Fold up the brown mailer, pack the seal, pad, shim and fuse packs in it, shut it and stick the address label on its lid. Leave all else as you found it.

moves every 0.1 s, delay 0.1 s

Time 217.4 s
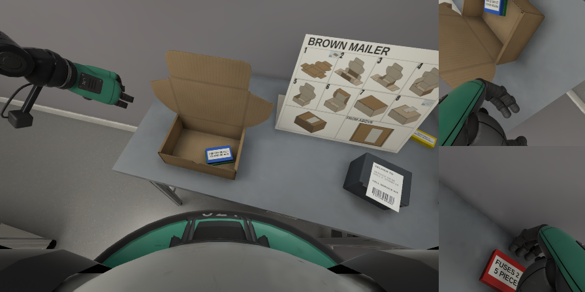C560 R676628268500600500597500477066t515507625i521587625m504587625r487588622l473586610e626523215 L425588339469573561409459502034t515478624i524429625m506428625r490460566l478460559e372534245 E500557

Rt500508500i500491500m500491500r500492500l499497499
R500501500t500511500i500488500m500488500r500488500l500493499
Rt500511500i500488500m500488500r500488500
Rt500510500i500495500m500495500r500495500l500492499
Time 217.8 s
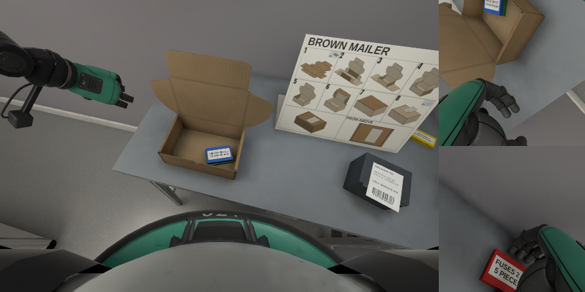C560 R676628268500600500597500477053t515512625i521580625m504579625r487580622l473581610e626523215 L425588339469573561409459502034t515478624i524429625m506428625r490460566l478460559e372534245 E500557

R500502500t500498500m500501500r500496500l500496500
Rt500504499i500498500m500500499r500499500l500495500
Rt501509498i500495499m500497499
R500501500t501515498i500493499r500498499
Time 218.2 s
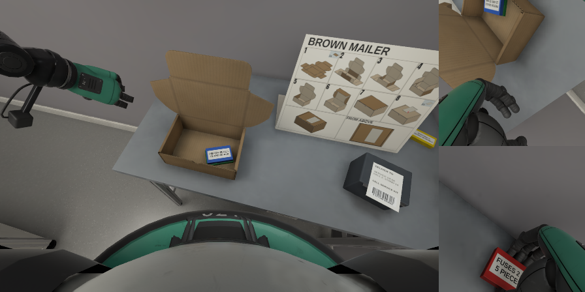C560 R676628268500600500597500477047t515514625i521575625m504576625r487574622l473574609e626523215 L425588339469573561409459502034t515478624i524429625m506428625r490460566l478460559e372534245 E500557

Rm500497500
Rt500514498i499491499m500495500l500498500
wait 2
R500489500
R499478500501500501500
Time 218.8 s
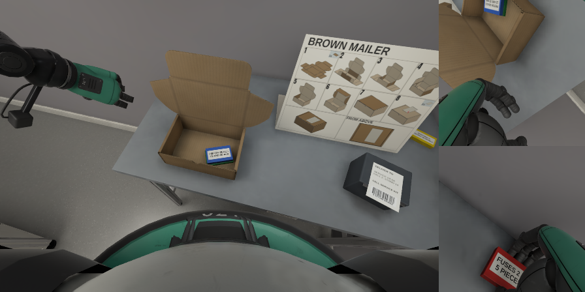C560 R676628268500600500597500477044t516516624i521575625m504575625r487574621l473571609e626523215 L425588339469573561409459502034t515478624i524429625m506428625r490460566l478460559e372534245 E500557

R500467500
R500462500
R500453499
R500447499
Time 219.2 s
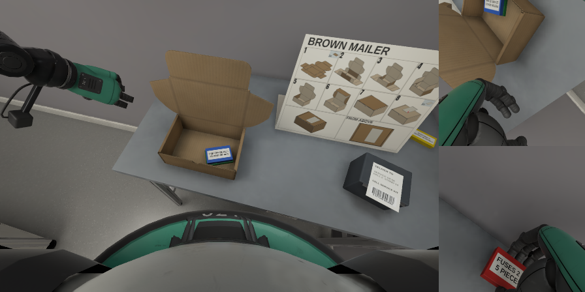C560 R675616268500600501597501477044t516516624i521575626m504574625r487574621l473571609e623518209 L425588339468573561409459502034t515478624i524429625m506428625r490460566l478460559e372534245 E500557

R501444500
R501444500500499500500t499514498e489490482
R500444499e489492483
R500444499500499500500
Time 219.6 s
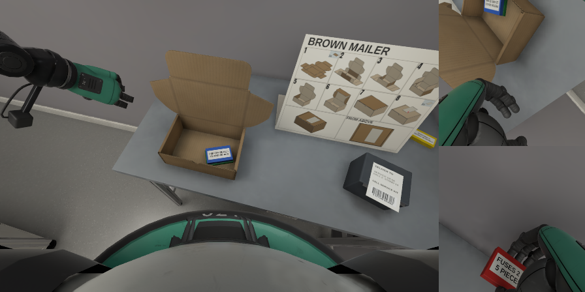C560 R676594268500600501597500477044t515516624i521575626m504574625r487574621l473571609e618512201 L425588339469573561409459502034t515478624i524429625m506428625r490460566l478460559e372534245 E500557

R500444499499496500500
R500444500499491500500
R499444501500489500500
R497445502500488500500
